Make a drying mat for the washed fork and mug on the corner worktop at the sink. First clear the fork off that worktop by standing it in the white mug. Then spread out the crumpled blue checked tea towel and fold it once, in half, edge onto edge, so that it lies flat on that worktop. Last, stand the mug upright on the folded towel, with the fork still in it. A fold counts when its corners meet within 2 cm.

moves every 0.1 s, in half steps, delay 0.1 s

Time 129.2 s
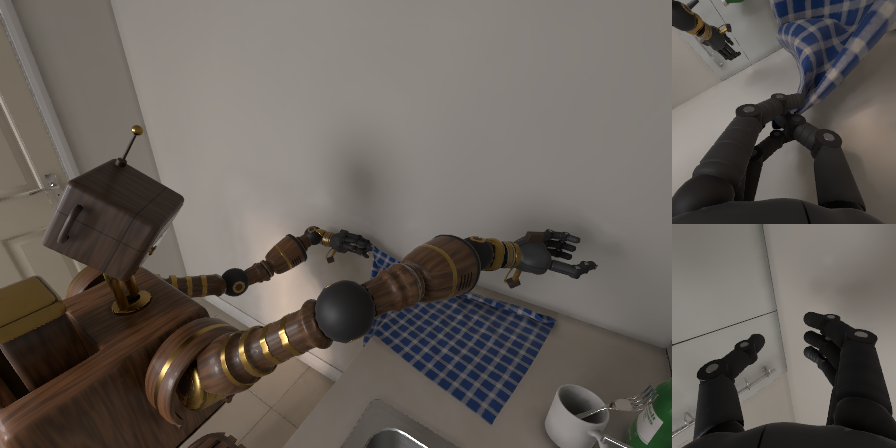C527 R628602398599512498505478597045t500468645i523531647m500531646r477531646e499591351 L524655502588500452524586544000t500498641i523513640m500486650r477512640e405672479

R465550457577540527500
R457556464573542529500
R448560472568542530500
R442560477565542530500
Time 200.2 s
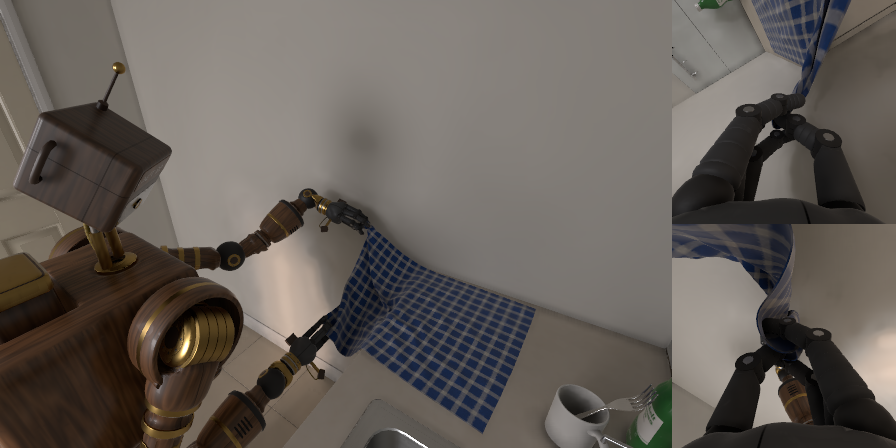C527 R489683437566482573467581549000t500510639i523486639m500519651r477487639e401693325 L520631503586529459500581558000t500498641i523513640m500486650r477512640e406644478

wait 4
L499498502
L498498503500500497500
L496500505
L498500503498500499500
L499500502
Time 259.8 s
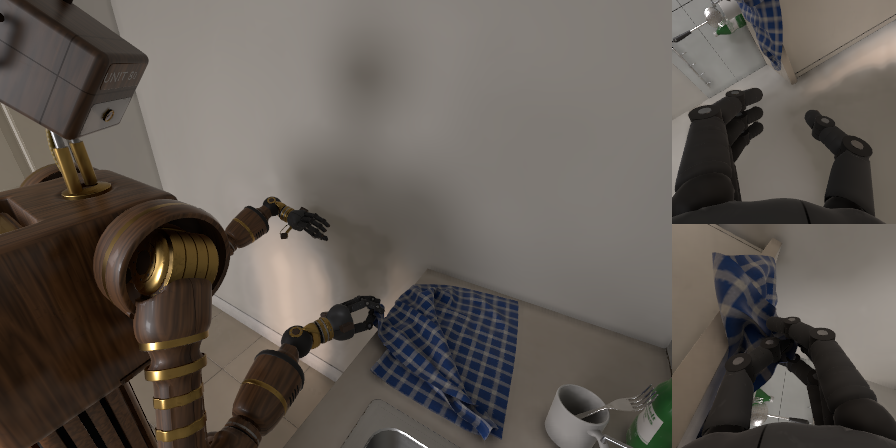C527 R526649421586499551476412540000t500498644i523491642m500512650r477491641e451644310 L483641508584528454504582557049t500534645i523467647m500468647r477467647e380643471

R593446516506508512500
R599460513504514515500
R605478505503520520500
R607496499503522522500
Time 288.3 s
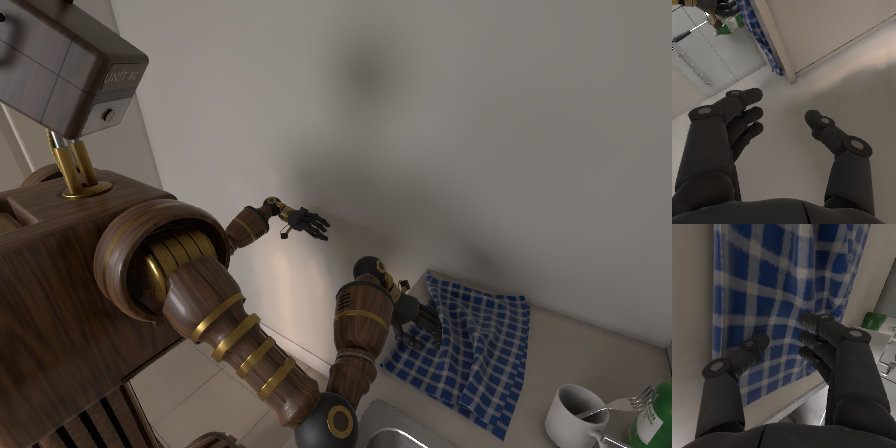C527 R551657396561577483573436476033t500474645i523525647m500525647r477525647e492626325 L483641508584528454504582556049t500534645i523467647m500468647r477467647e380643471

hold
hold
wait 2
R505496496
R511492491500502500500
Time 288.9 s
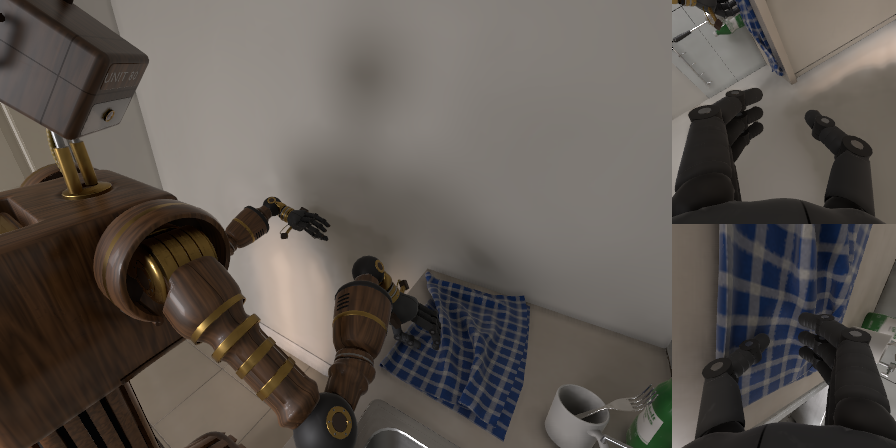C527 R551656396561577483573437476033t500474645i523525647m500525647r477525647e492626325 L483641508584528454504582557049t500534645i523467647m500468647r477467647e380643471

R518494486500506500500
R523498482500508500500
R520502483500506500500
R515504486500504500500
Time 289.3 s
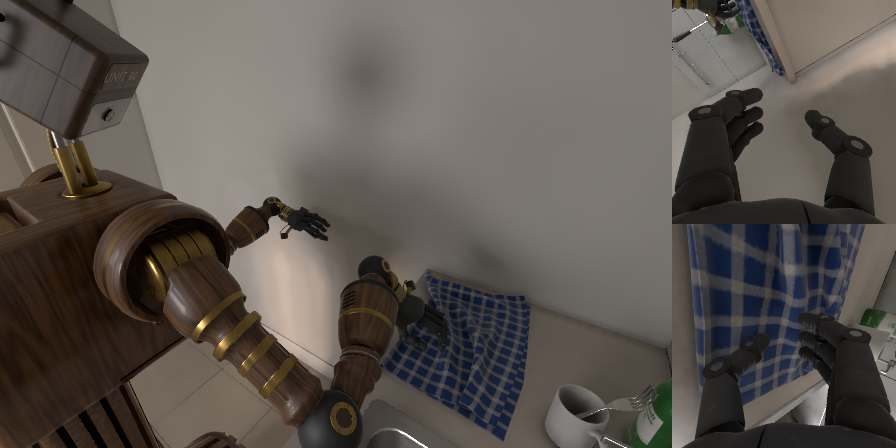C527 R555656393560577480572436473033t500474645i523525647m500525647r477525647e494622323 L483641508584528454504582556049t500534645i523467647m500468647r477467647e380643471

R509504491
R501504498
R496504502
R494502505500498500500
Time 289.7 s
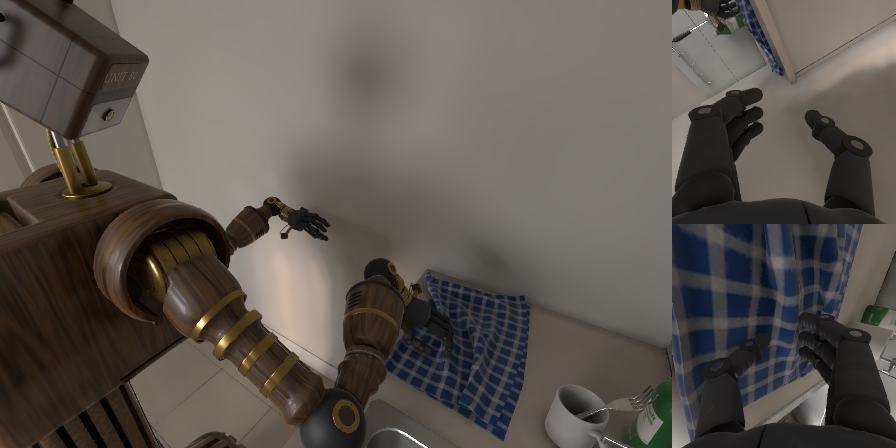C527 R556657392560577480572437472032t500474645i523525647m500525647r477525647e494621323 L483641508584528454504582557049t500534645i523467647m500468647r477467647e380643471

R487500511500496500500
R481500513500496500500
R479500515500496500500
R481500513500494500500t500497501
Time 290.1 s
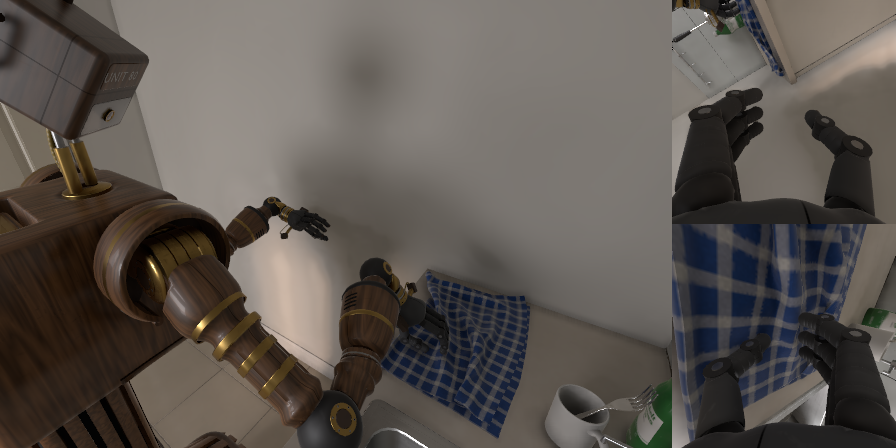C527 R553657394561577481573437474032t500475645i523525647m500525647r477525647e492625324 L483641508584528454504582557049t500534645i523467647m500468647r477467647e380643471

R486500509
R491500506500498500500
hold
hold
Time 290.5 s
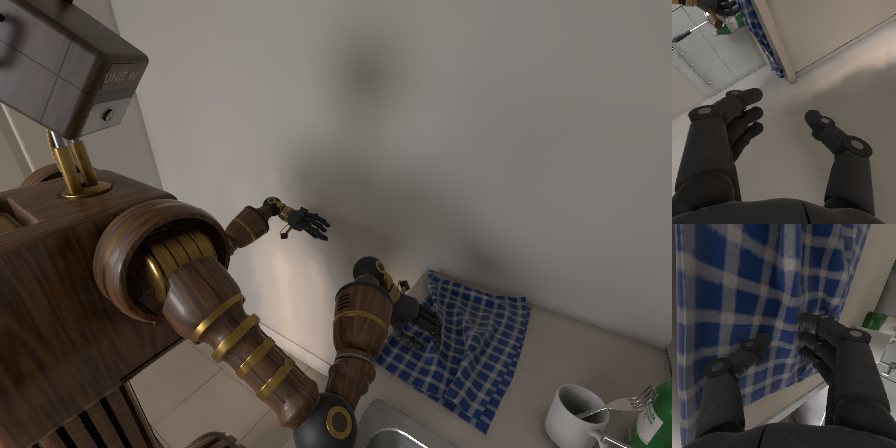C527 R551657396561577483573436476032t500475645i523525647m500525647r477525647e491627325 L483641508584528454504582557049t500534645i523467647m500468647r477467647e380643471

Rt500497501
hold
Rt500496501 L500498500
R500492500t500496500e500494500 L500490500e500492500
R500480500e498480499 L500478500e500478500
R500464500t500498500e498466499 L500464500e500464500
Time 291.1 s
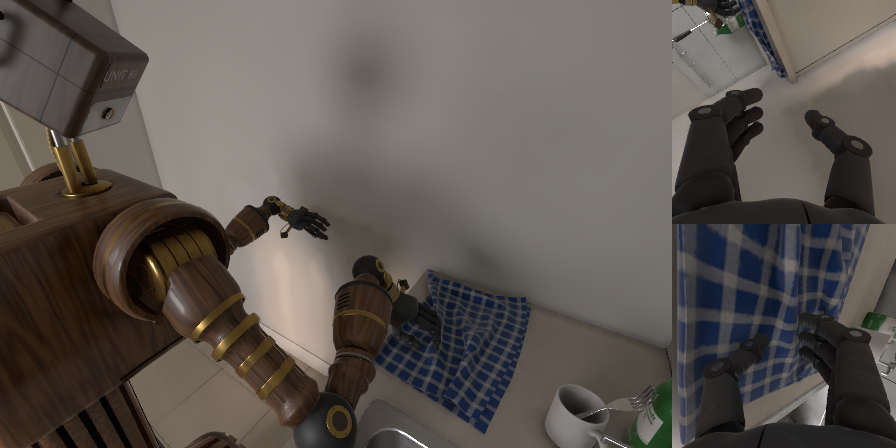C527 R551655396561577483573437476035t500472645i523525647m500525647r477525647e491625325 L484639508584528454504582556049t500534645i523467647m500468647r477467647e380641471

R498452499t500501500e503456500 L498454499e502458501
R498446499t500502500e506450499 L498448499e502458501
R500454500e503456500 L498454499e502458501
R500458500e500458500 L500458500e500458500
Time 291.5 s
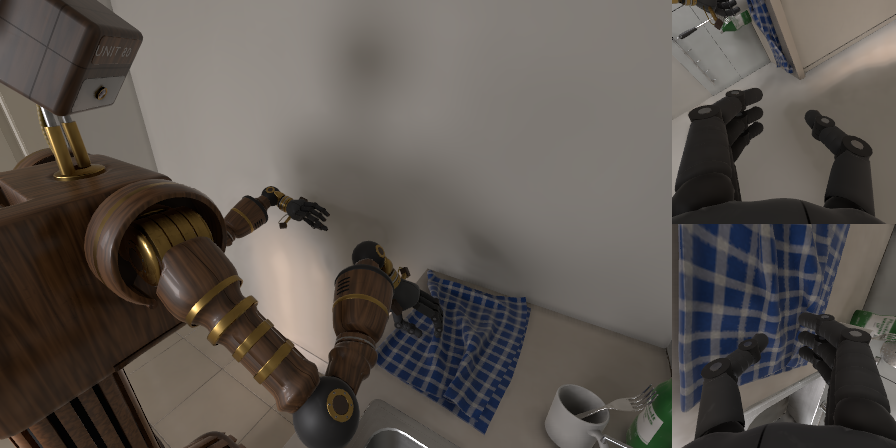C527 R550644396561577483573437476034t500473645i523525647m500525647r477525647e492615325 L483628508584528454504582557049t500534645i523467647m500468647r477467647e380631471

R500458500e500458500 L500458500e500458500
R500456500e500458500 L500456500e502458501
R500458500e500460500 L498458499e500460500
R500460500e500460500 L498460499e500460500
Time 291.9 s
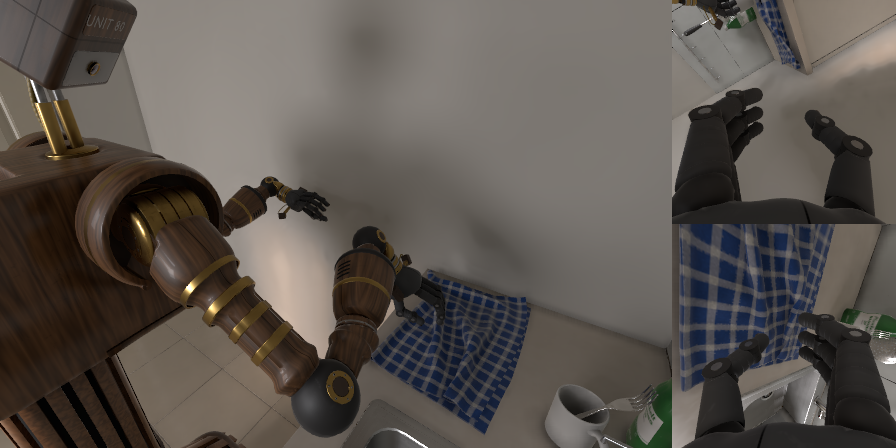C527 R551635396561577483573437476034t500473645i523525647m500525647r477525647e492605325 L483618508584528454504582557049t500534645i523467647m500468647r477467647e380622471

R500462500e498462499 L500462500e500460500
R498470499e494468501 L500470500e500460500
R498484499e493480500 L500484500e498474499
hold
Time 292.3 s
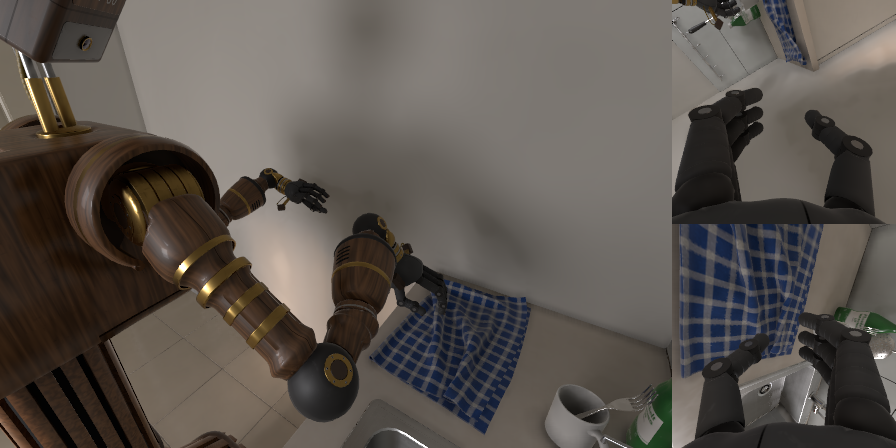C527 R550628396561577483573437476034t500473645i523525647m500525647r477525647e491598325 L484612508584528454504582557049t500534645i523467647m500468647r477467647e380614471

hold
hold
hold
Rm500501500
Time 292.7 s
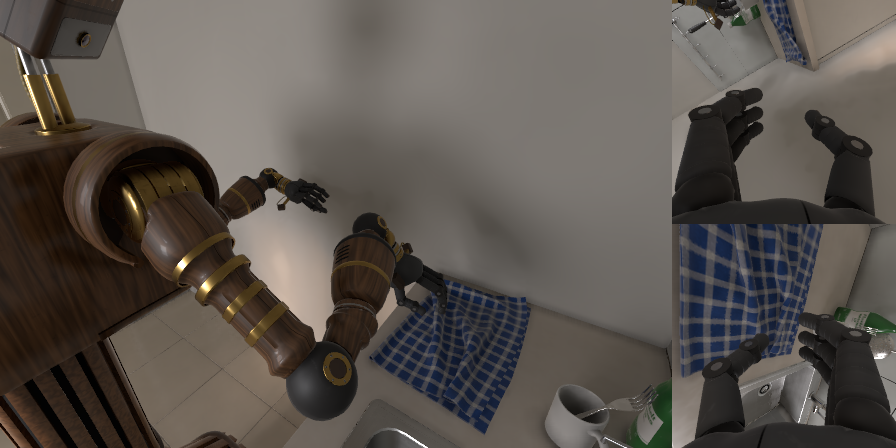C527 R551629396561577483573437476034t500473645i523525647m500525647r477525647e491598325 L484612508584528454504582556049t500534645i523467647m500468647r477467647e380614471

R500500500497496500500t500491500i500509500m500509500r500509500
R502502497494490505500t500483500i500517500m500518500r500517500
R506506495487484511500t500475500i500524500m500525500r500524500
R509510491481476516500t500474500i500525500m500525500r500525500
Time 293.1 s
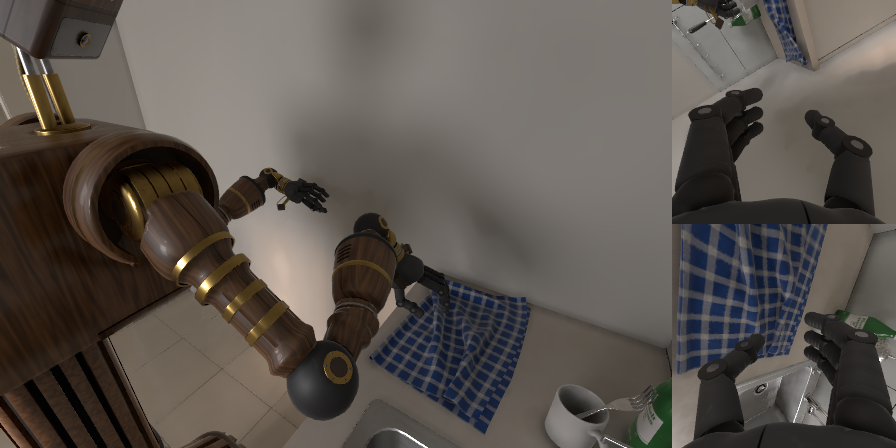C527 R551629396559579483577438485061t500461645i523539647m500539647r477539647e492597325 L483612508584528454504582557049t500534645i523467647m500468647r477467647e380614471

R510514490475468521500
R512516487471458526500t500489499
R513520482469450532500i500503499r500503499
R515522476468442536500 L498498499
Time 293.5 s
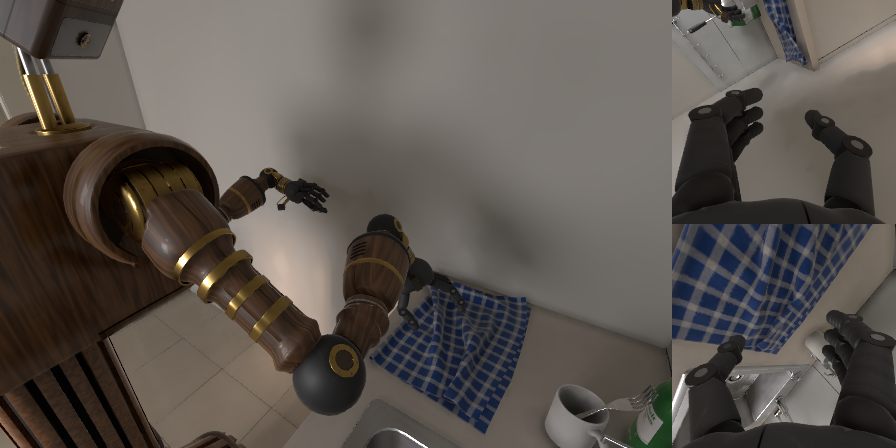C527 R554634393548586482587456523095t500443645i523556647m500556647r477556647e495592324 L484612508584528454504582556049t500534645i523467647m500468647r477467647e380614471

R516522475470438538500
R516522472473436537500
R514524471479434539500
R512524469482432539500
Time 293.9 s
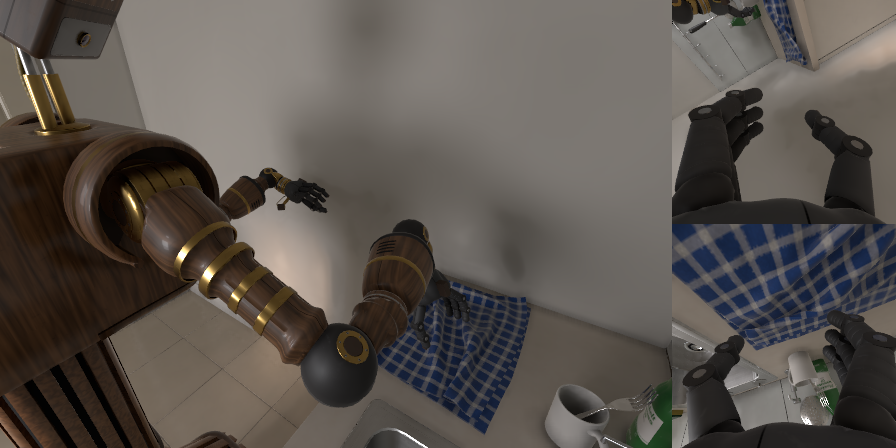C527 R557639387530594483571490570096t500443645i523556646m500556647r477556646e498585321 L483612508584528454504582556049t500534645i523467647m500468647r477467647e380614471

R514524468488432536500
R514524468492430534500
R515522466498430530500
R518520466502432528500
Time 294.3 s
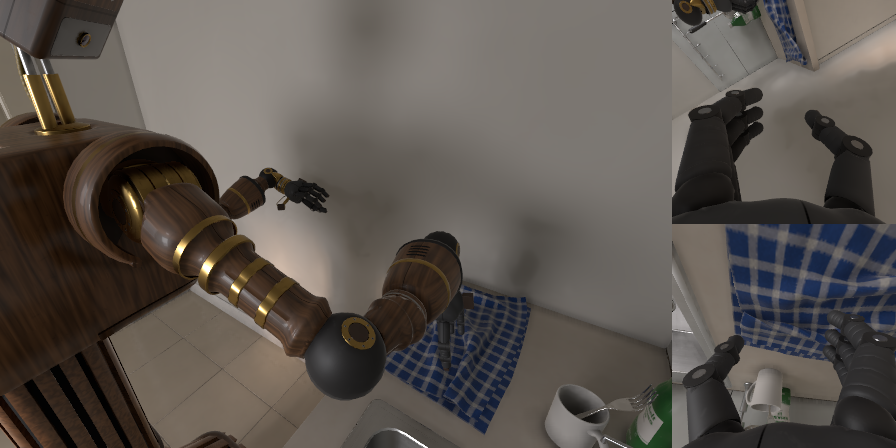C527 R559645380513598488525508596096t500442645i523556646m500556647r477556646e500578319 L483612508584528454504582556049t500534645i523467647m500468647r477467647e380614471

R518518469506436522500
R517518473510442517500
R515518476509454511500
R511518481507466508500
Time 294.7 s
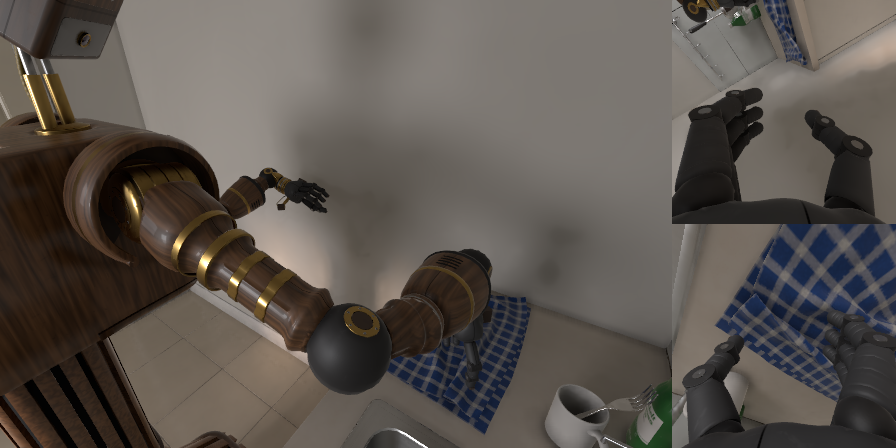C527 R563649373502600497481503598096t500442645i523556646m500556647r477556646e500575318 L483612508584528454504582557049t500534645i523467647m500468647r477467647e380614471

R507516488506476505500
R503516492503486502500
R502520497502494501500
R500526500500498500500
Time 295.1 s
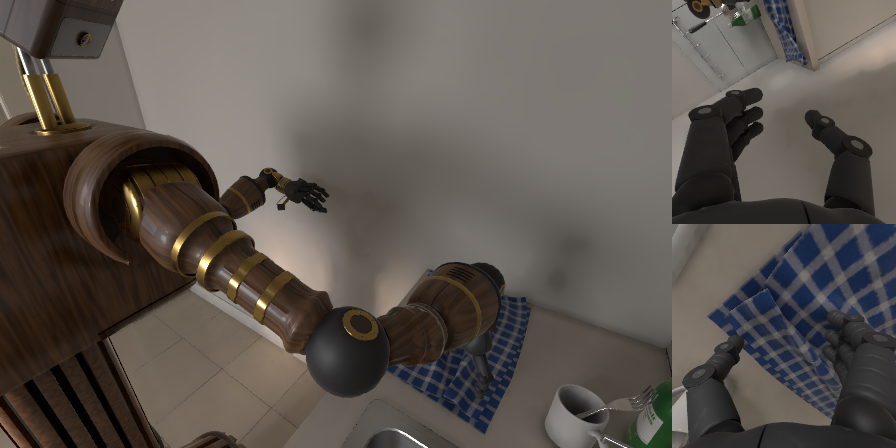C527 R564654372499600501469499595096t500442645i523556646m500556647r477556646e500578318 L483612508584528454504582557049t500534645i523467647m500468647r477467647e380614471

R498526499
R497522500
R500514500
R501508498
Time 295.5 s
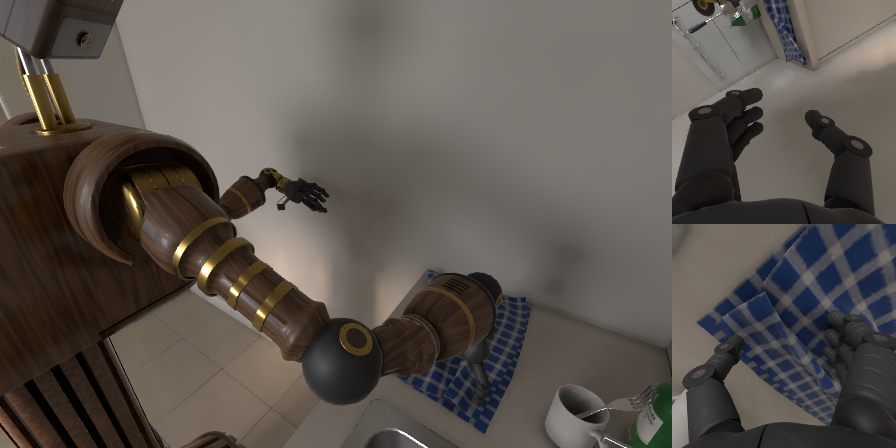C527 R564659372500600500469500595096t500442645i523556646m500556647r477556646e498583320 L483612508584528454504582557049t500534645i523467647m500468647r477467647e380614471

R500504500
hold
hold
hold
R498502499
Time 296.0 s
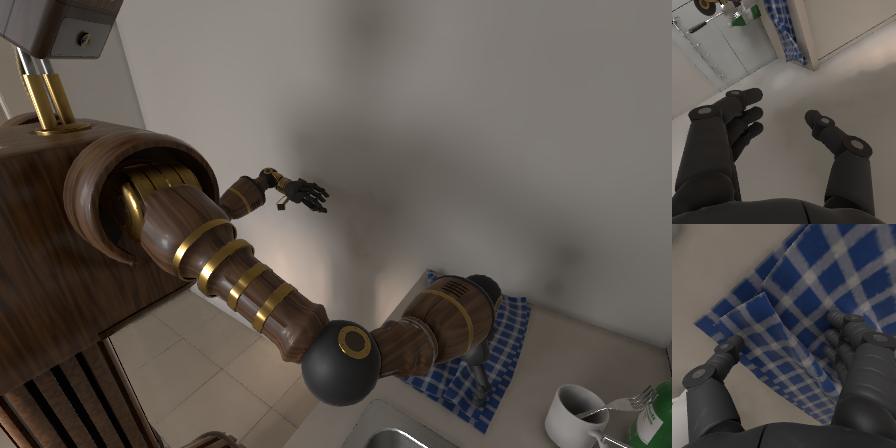C527 R564659372500600500469500595096t500442645i523556646m500556647r477556646e498584320 L483612508584528454504582556049t500534645i523467647m500468647r477467647e380614471

R498504499502500501500
R500506500
R500504500t500497500i500503500m500503500r500503500
R500500497
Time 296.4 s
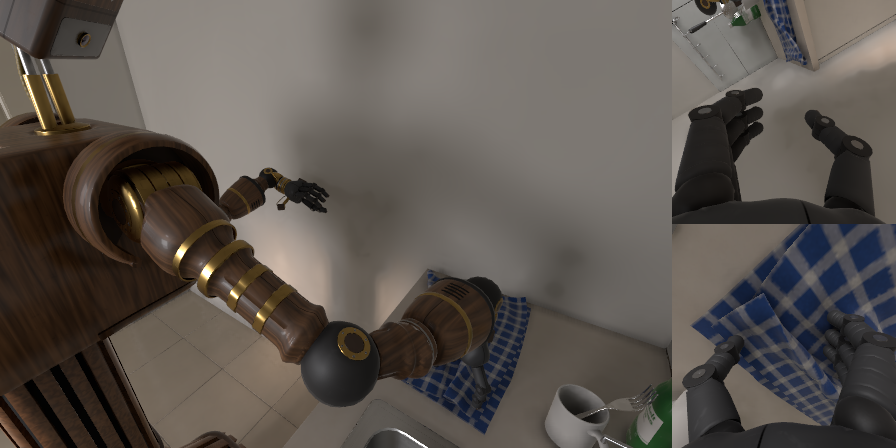C527 R564660372499600501469499595097t500442645i523556646m500556647r477556646e498585321 L483612508584528454504582557049t500534645i523467647m500468647r477467647e380614471

R501500496
R502500494t500495500i500504500m500503499r500504500
R502500494t500495500i500503500m500503500r500503500
R502500494t500492500i500505500m500505500r500505500
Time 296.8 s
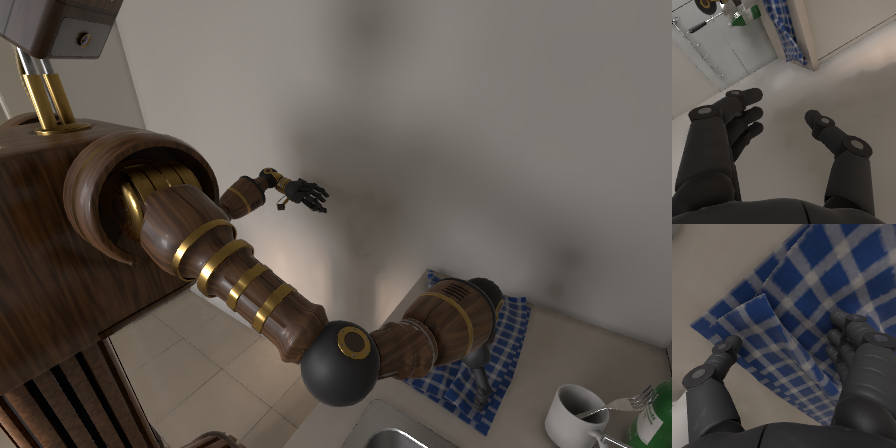C527 R565660371499600501469499595104t500438645i523560647m500560647r477560647e498584320 L483612508584528454504582556049t500534645i523467647m500468647r477467647e380614471

R502500494t500493500
Rt500494499
hold
R498500499
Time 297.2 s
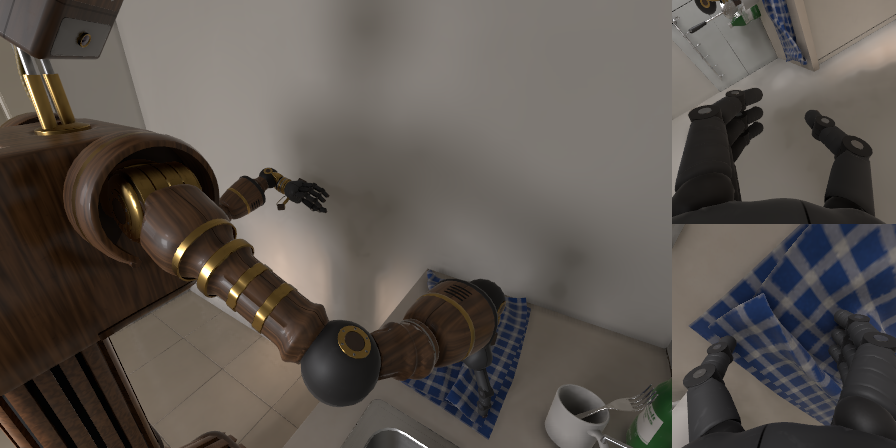C527 R565660370499600501469499595114t500432644i523563647m500564647r477563647e498584320 L483612508584528454504582556049t500534645i523467647m500468647r477467647e380614471

Rt500499500
hold
Rt500501500
hold
R500500500498500499500t500502501
R500502500
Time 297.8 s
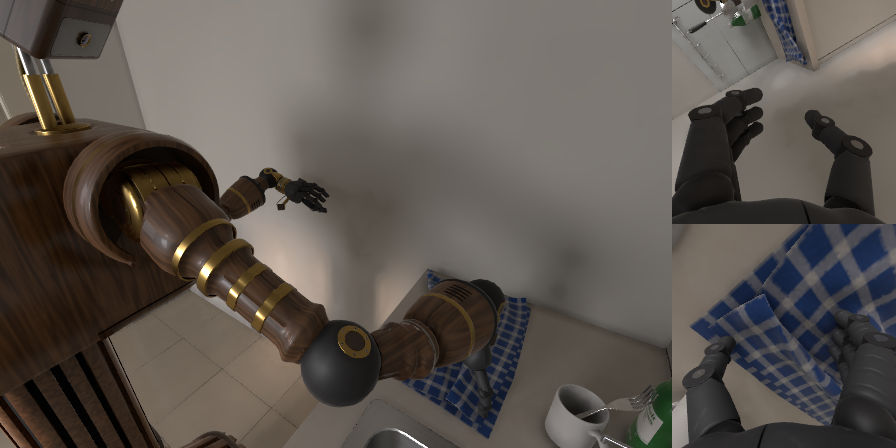C527 R565661370500600500469500595114t500432644i523563647m500564647r477564647e498584320 L483612508584528454504582557049t500534645i523467647m500468647r477467647e380614471

Rt500502501
Rt500499500i500503500m500502500r500503500
R500502497t500499500m500503500
R501502496t500497500i500505500m500505500r500505500
R502502494t500496500i500504500m500505500r500504500
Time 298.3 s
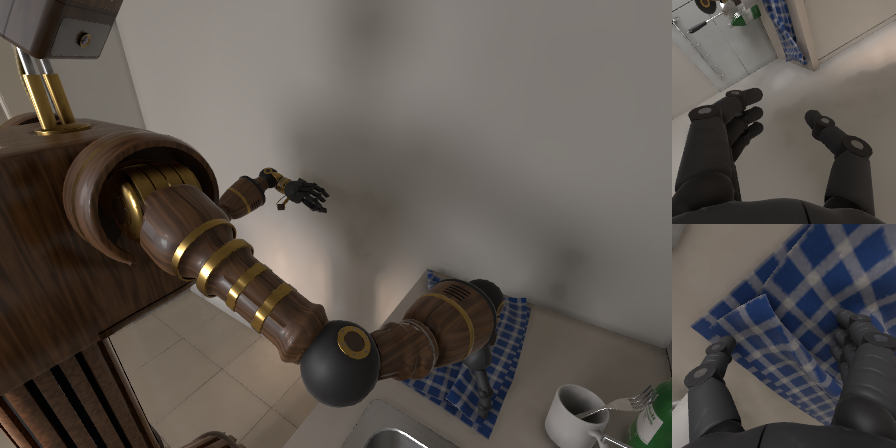C527 R565661369500600500469500595117t500432645i523566647m500567647r477567647e498583320 L483612508584528454504582556049t500534645i523467647m500468647r477467647e380614471

R502502494t500495500i500505500m500505500r500505500
R502502494t500494500i500505500m500505500r500505500
R502502494t500494499i500505499m500505499r500505499
R501502496t500495499i500505499m500505499r500505499
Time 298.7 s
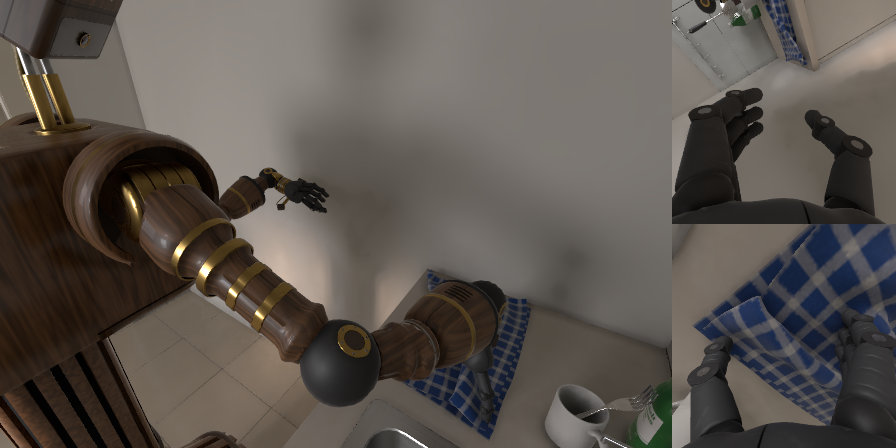C527 R565661368500600500469500595126t500426645i523573646m500573647r477573646e498583319 L483612508584528454504582556049t500534645i523467647m500468647r477467647e380614471

R501502496t500497499i500504499
Rt500499500i500503500r500503500
R500500497t500501500
Rt500501501i500499501m500499501r500498501
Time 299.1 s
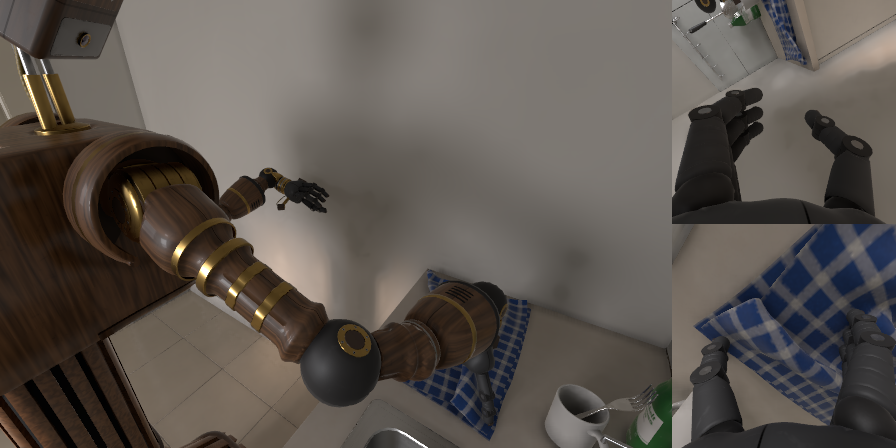C527 R565661368500600500469500595126t500425645i523577646m500577646r477577646e498582319 L483612508584528454504582556049t500534645i523467647m500468647r477467647e380614471

Rt500501501i500497501m500497501r500497501
Rt500501501r500497501
Ri500497501m500497501r500497501
Ri500498500m500498500
Ri500498500m500498500r500497500
Ri500498500
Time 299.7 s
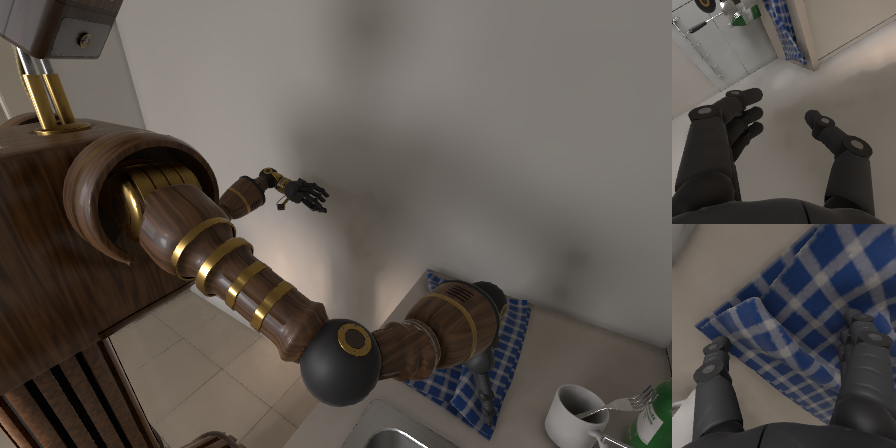C527 R565661368500600500469500595126t500425645i523573647m500573647r477573647e498582319 L483612508584528454504582556049t500534645i523467647m500468647r477467647e380614471

hold
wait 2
R500496497504500501500
R500488497508500503500t500503500i500497500m500497500r500498500
R501488496509498504500t500506502i500496501m500496501r500496501
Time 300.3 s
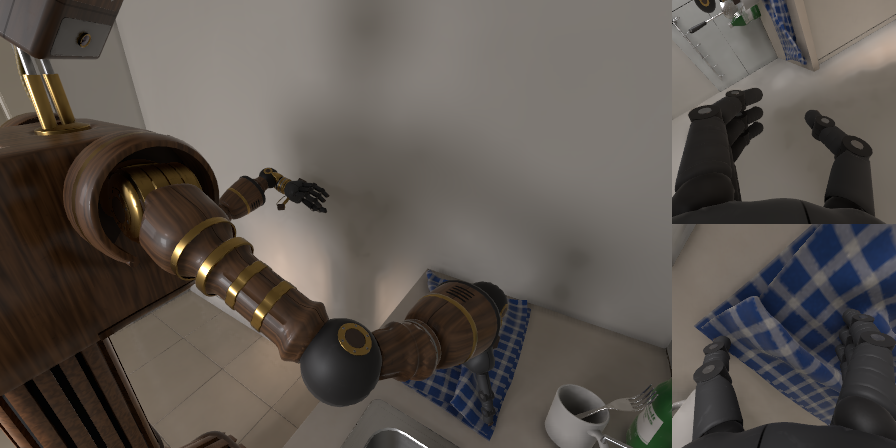C527 R565660367499600502469498595126t500426645i523572647m500572647r477572646e498579318 L483612508584528454504582556049t500534645i523467647m500468647r477467647e380614471

R501488496508496503500t500514504i500492502m500492502r500492502
R501492496504496501500t500522505i500488503m500488503r500487503
R501496496503494500500t500501498i500497499m500497499r500497499
R498500496502494501500i500500498m500500498
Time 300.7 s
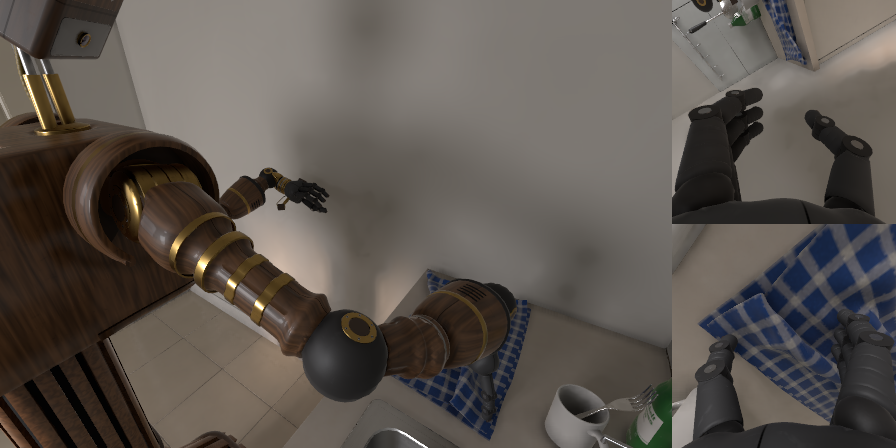C527 R566658367498600506466494594105t500440649i523563649m500563649r477562649e499575316 L483612508584528454504582556049t500534645i523467647m500468647r477467647e380614471

R499498494500494500500t500492496i500502498m500501498r500501498
R501498496500494500500t500498497i500499499m500499499
R501500496502494501500t500503499i500496500m500496500r500496500
R499500494502494501500i500499500m500499500r500499500
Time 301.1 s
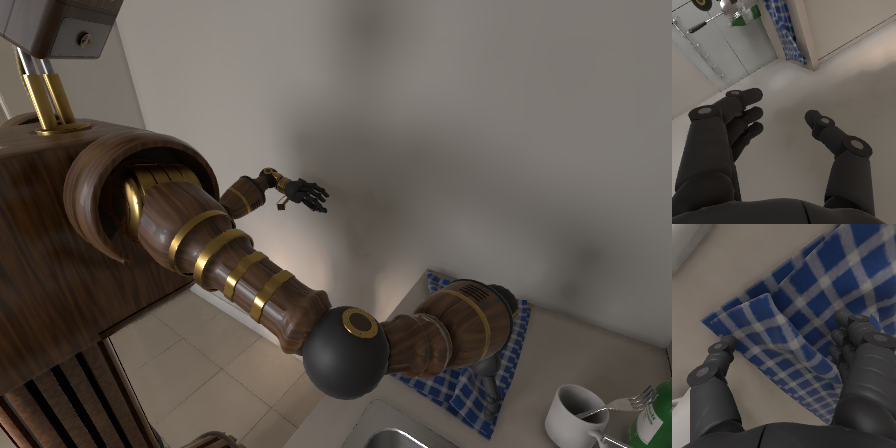C527 R566658366497600507461493592110t500434645i523563647m500563647r477562647e499575316 L483612508584528454504582557049t500534645i523467647m500468647r477467647e380614471

R499498494500494500500t500508502i500497501m500496501r500496501
R499498494500494500500t500502500i500497500m500497500r500497500
R498500496500492500500t500503500i500496500m500496500r500496500
R498500496500492500500m500497500r500497500
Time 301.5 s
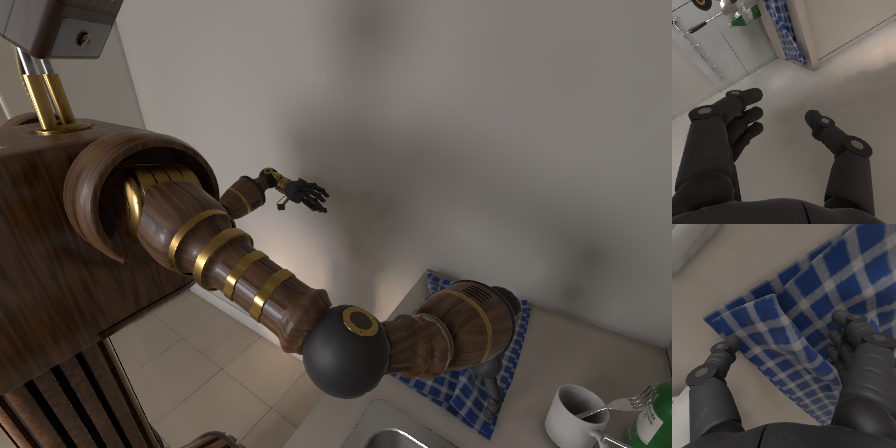C527 R565658365496600507457492590102t500439646i523559647m500559647r477559647e499573316 L483612508584528454504582557049t500534645i523467647m500468647r477467647e380614471

R501500496502492501500t500502499i500496499m500496499r500496499
R501500496503492500500t500502500i500496500m500496500r500496500
R498500496503490500500t500507500i500496500m500496500r500496500
R499498494500490500500t500503500i500495500m500495500r500495500
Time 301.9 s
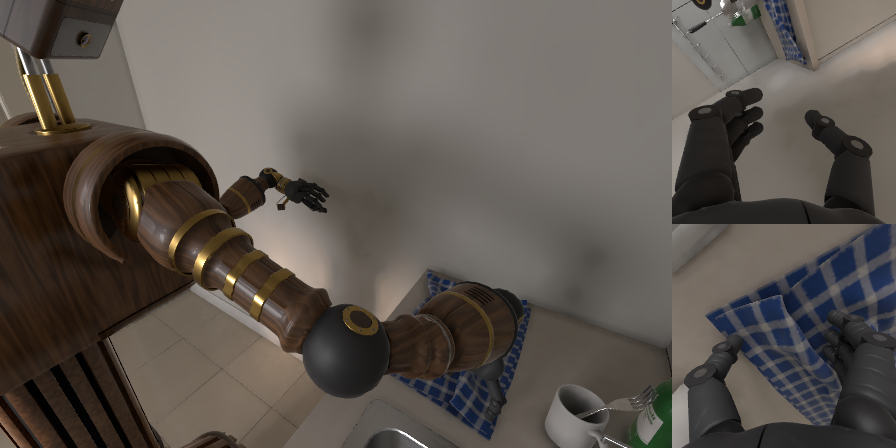C527 R565658364496600508451491587095t500441645i523555647m500554647r477554647e500572315 L483612508584528454504582556049t500534645i523467647m500468647r477467647e380614471

R499498494500490500500t500507500r500495500
R500498497502490501500t500502500i500495500m500495500r500495500
R501498496502490501500t500506500i500495500m500495500r500495500
R499500494500488500500t500502500i500495500m500495500r500495500
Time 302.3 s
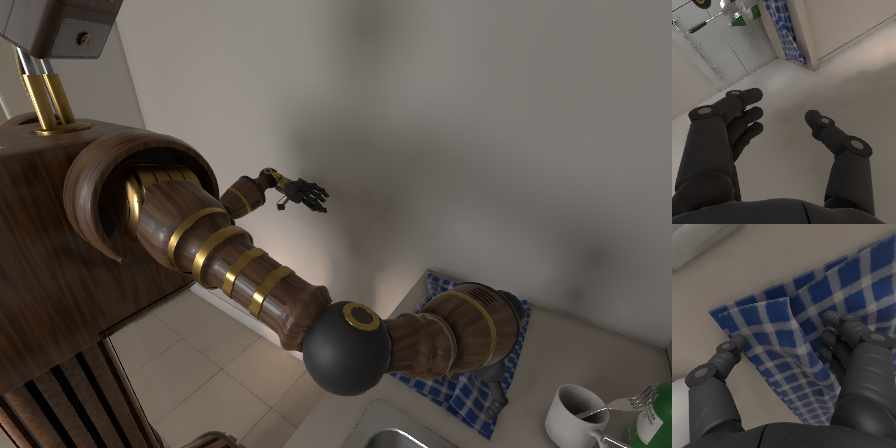C527 R565658363494600508444490583085t500446645i523550647m500549647r477549647e500572315 L483612508584528454504582556049t500534645i523467647m500468647r477467647e380614471

R499500494500488500500t500507500i500495500m500495500r500495500
R498502496498488499500t500503499i500495500m500496500r500496500
R500506497495488496500t500504499m500497500
R500510497492492494500t500503500
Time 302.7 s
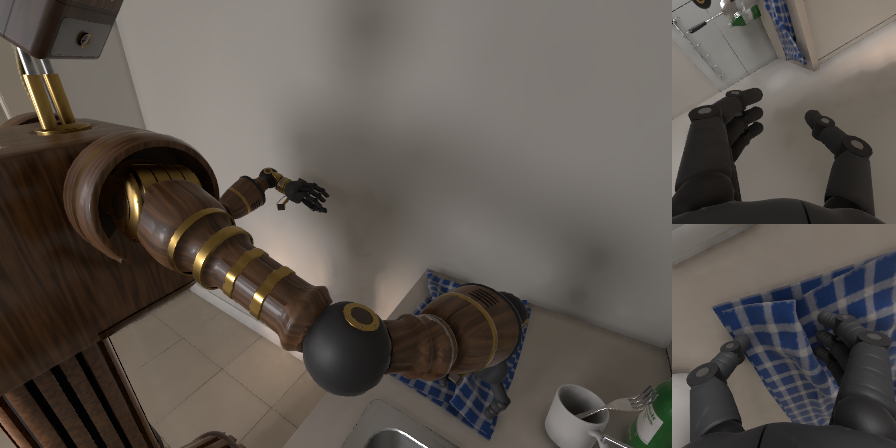C527 R565659362495600507437491577075t500451645i523544647m500544647r477544647e499573315 L483612508584528454504582557049t500534645i523467647m500468647r477467647e380614471

R500512500490498493500t500504500
R499510502492500494500t500501500i500499500m500499500r500499500
Rt500507500i500496500m500496500r500495500
R497504500498500499500t500502500i500499500m500499500r500499500
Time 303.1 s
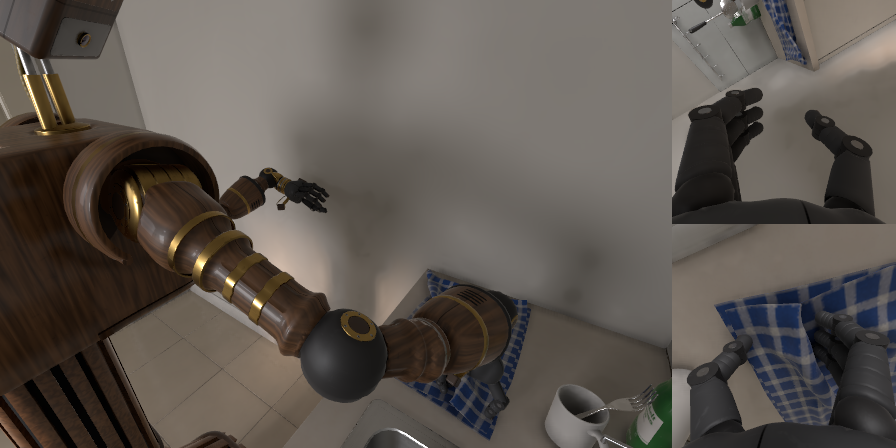C527 R565660362499600500435499576072t500453645i523543647m500543647r477543647e499575316 L483612508584528454504582557049t500534645i523467647m500468647r477467647e380614471

Rt500508500i500496500m500496500r500496500
Rt500511499i500493500m500494500r500494500
Rt500508500i500495500m500495500r500495500
Ri500495500m500496500
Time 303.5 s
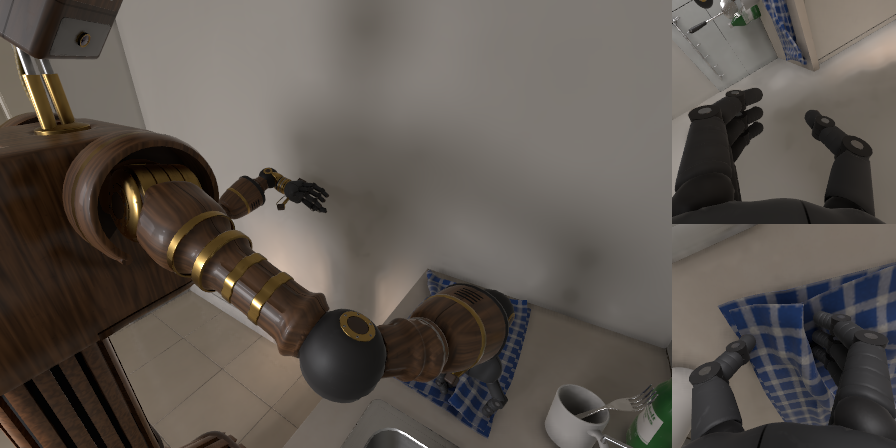C527 R565660362499600500435499576061t500460645i523539646m500539647r477539646e499575315 L483612508584528454504582556049t500534645i523467647m500468647r477467647e380614471

Rt500503500i500496500m500496500r500496500
Rt500501500i500496500r500496500
hold
Rm500498500
R498504499t500498500i500501500m500501500r500501500
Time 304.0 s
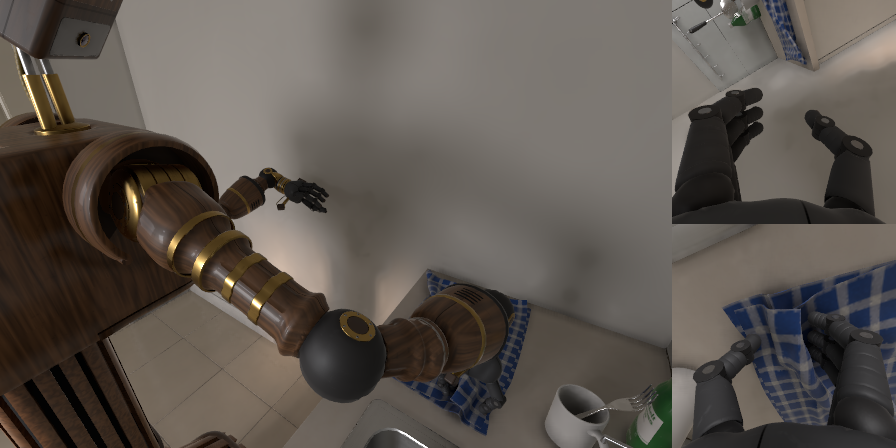C527 R565660362499600500435499576054t500463645i523535646m500535647r477535646e499575315 L483612508584528454504582556049t500534645i523467647m500468647r477467647e380614471

R497504500500498500500i500502500m500502500
R496504502500496500500t500489500i500512500m500511500r500511500
R493504502t500497500i500504500m500504500r500504500
R493504502500498500500t500488500i500513500m500512500r500513500
R493504502500496500500t500494500i500506500m500506500r500506500
